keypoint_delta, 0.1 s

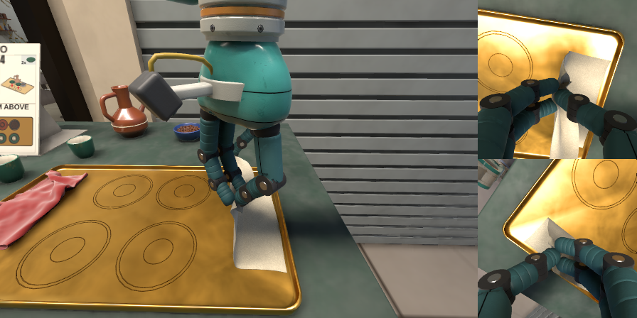R 0 143 174, -2 100 2, -69 -2 72, 0, tips 0 -6 143, 12 5 145, -12 6 145. L -13 162 319, -2 100 0, 100 2 7, 0, tips 0 6 143, 12 -7 145, -12 -6 145. Base. Head 0 30. Camera 259, 0 50 87, 100 0 0

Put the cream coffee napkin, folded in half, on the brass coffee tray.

R486513500499499501499499501t500505498i500497499m500495498 L487513501t500495498i500504499m500503499 B500500500 E500500
